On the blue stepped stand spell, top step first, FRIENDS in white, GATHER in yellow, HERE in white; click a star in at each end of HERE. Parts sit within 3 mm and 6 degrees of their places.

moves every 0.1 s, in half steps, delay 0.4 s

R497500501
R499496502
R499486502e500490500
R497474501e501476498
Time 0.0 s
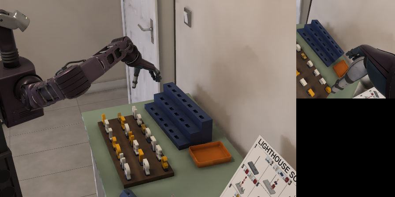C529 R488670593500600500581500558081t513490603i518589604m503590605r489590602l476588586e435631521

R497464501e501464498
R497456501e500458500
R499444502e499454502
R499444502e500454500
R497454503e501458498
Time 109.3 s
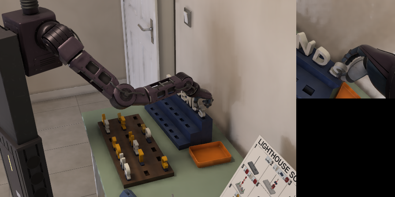C529 R548719626505599513590490542030t513518605i520561606m505560605r492534555l482533549e466677579

hold
R497498501
hold
R497490501
R499480502
R498468499
R494460498
R485462487498500499500
R477472474
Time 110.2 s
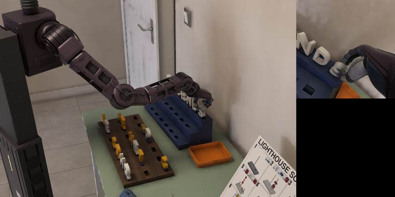C529 R548719626505599513590490542030t513518605i520561606m505560605r492534555l482533550e466677579

R468488463498502499500
R463504452
R455518444497504501500
R449526436496504501500
R442530431496504501500
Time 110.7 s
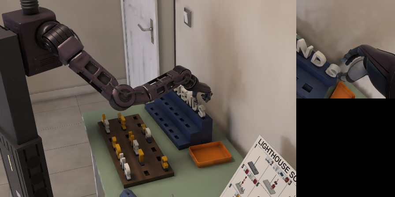C529 R546710623505599512590490542030t513518605i520561606m505560605r492534555l482533550e466676573

R439530428496504501500
R439530428496506501500
R441530427496506501500
R441532427495506503500
R439534426495506503500
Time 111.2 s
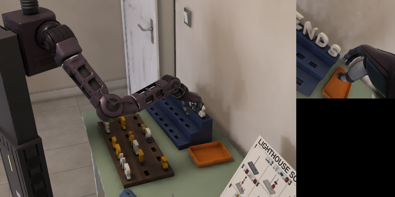C529 R534715608506599509592491539030t513518605i520561606m505560605r492534555l482533550e454677558

R441534427494506500500
R446532431
R450532438496504501500
R457534444
R464540455497502501500
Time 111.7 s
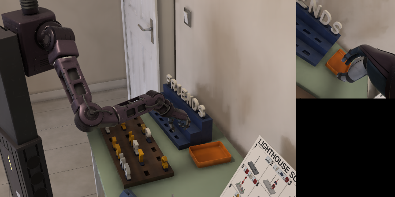C529 R518723588505600506594493535030t513518605i520561606m505560605r492534555l482533550e437677543

R476544469
R486544485498502499500
R493542496
R497534501
R499524502
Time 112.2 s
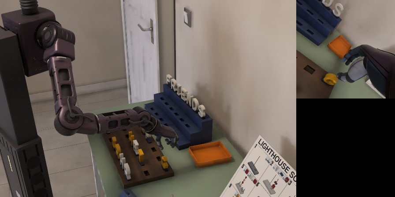C529 R506732572505600502595494532030t513518605i520561606m505560605r492534555l482533550e423674536

R499516502
hold
hold
hold
hold
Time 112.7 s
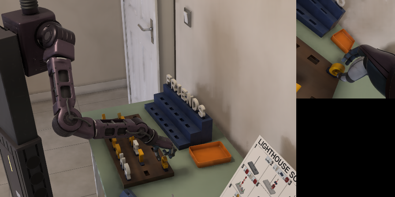C529 R504742569505600502595494531030t513518605i520561606m505560605r492534555l482533550e421677538

hold
R501500504
hold
R501500503
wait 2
Rt500505500i499494500m500495500
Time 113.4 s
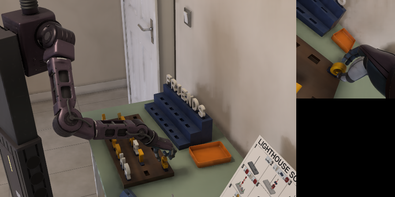C529 R504743570505600502595494531030t513518605i520561606m505560605r492534555l482533550e422678539

hold
Rt500505500i500494500m500494500
Rt499505500i500494500m500494500
Rt499504500i500494500m500494500
Rt500505500i500494500m500494500
Rt500505500i500494500m500494500
Rt500501500m500494500
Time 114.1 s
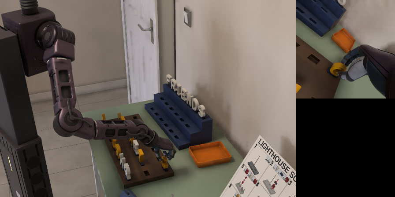C529 R504743570505600502595494531021t513523605i520555606m505556606r492534555l482533550e422678539

Rt501509497i499495498m500496498
Rt502518493i498492496m500493495r500500498l500500498
Rt503526489i498490495m499491494
Rt503524491r500500497l501500498
Ri498488496m499489495l501500498
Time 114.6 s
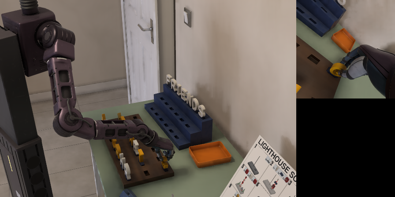C529 R504743570506600502595494531011t512525605i520549606m505549606r492534555l482533550e422678539

Ri497488495r500500498
Rr500500498l500500498
hold
R499496502r500500498l500500498
R499492502
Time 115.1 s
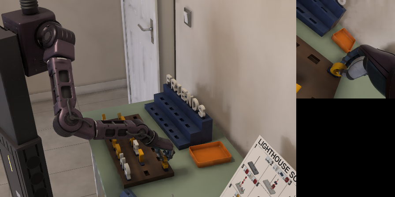C529 R504743570505600502595494531008t513528604i521549605m505549605r492534553l483533548e422678539

R501484504r500500498l500501498
R501474504
R501462503
R499452502t502522491r500501499l500501499
R501440504
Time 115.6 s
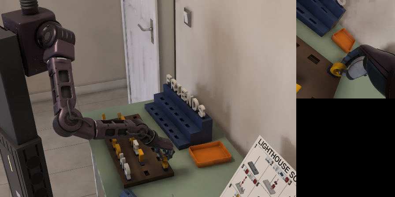C529 R504743570505600502595494531008t513528604i519548605m505548605r492534550l482533545e422677539

R500436506
R498440512
R498450520499498502500r499501499
R499462537
R498476554
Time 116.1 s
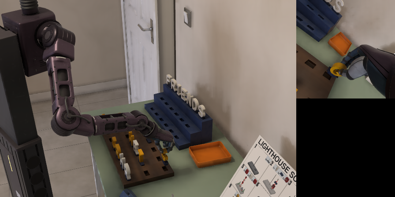C529 R505732570506600502595494531008t512528604i519548605m505548605r492534548l482535543e421674535

R496488572
R492498586
R489500593500498500500
R489502595
R488502599
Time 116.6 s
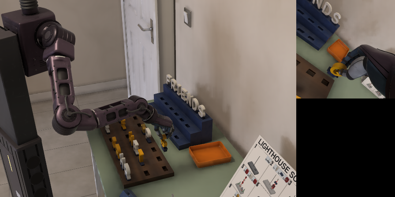C529 R504720577505600501595495532008t512528604i519548605m505548605r491535547l482535543e423673535

R487502601502498501500
R489502601
R489502599500496500500
R490500598
R491498596
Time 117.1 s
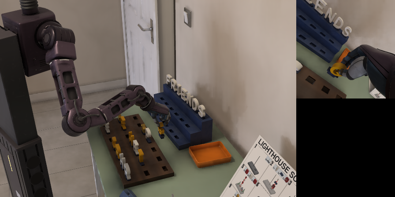C529 R502720600505600501594495533008t512528604i519548605m505548605r491535547l482535543e428683547

R491498596
R490500598500498500500
R490500598
R490500598501498498500
R492498598503498499500
